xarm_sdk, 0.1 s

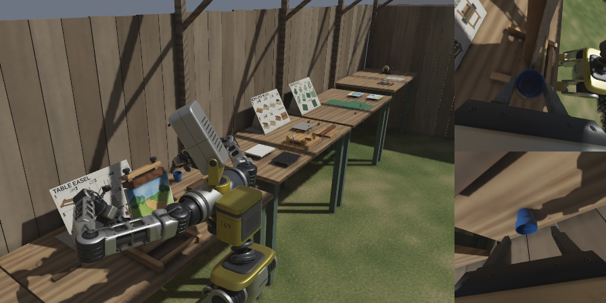R 674 -441 93, 58 -17 -80, 28 96 1, 82. L 351 226 198, -14 -64 -75, -98 0 18, 55. Base. Camera -760 1025 1036, 55 -75 -38, -81 -59 0
right.set_servo_cartesian([673.9, -441.5, 93.4, 179.5, 37.0, 163.2])
right.set_gripper_position(635)
left.set_servo_cartesian([351.3, 226.0, 198.5, 166.4, -39.2, -81.2])
left.set_gripper_position(425)
base.move(0.0, 0.0, 0.0)

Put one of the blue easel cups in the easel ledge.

left.set_servo_cartesian([350.2, 225.1, 193.4, 166.6, -39.3, -81.4])
left.set_gripper_position(348)
